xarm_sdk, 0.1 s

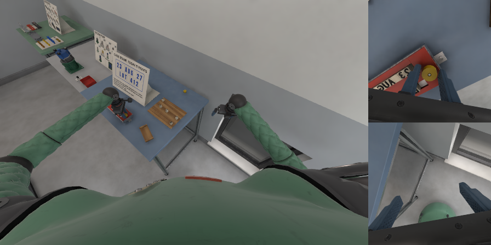R 583 -309 107, 28 8 -96, -18 -97 -13, 110. L 700 377 49, 0 0 -100, -100 4 0, 34. Base. Camera 129 -6 798, 52 -5 -85, -10 -99 0
right.set_servo_cartesian([583.4, -309.2, 107.2, -172.0, -14.8, -12.3])
right.set_gripper_position(850)
left.set_servo_cartesian([700.5, 376.6, 49.2, 179.9, -0.3, -92.1])
left.set_gripper_position(265)
base.move(0.0, 0.0, 0.0)

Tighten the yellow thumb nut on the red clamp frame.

right.set_servo_cartesian([583.4, -309.0, 107.2, -172.0, -14.8, -12.4])
left.set_servo_cartesian([700.5, 376.4, 48.4, 180.0, 0.2, -66.9])
left.set_gripper_position(125)
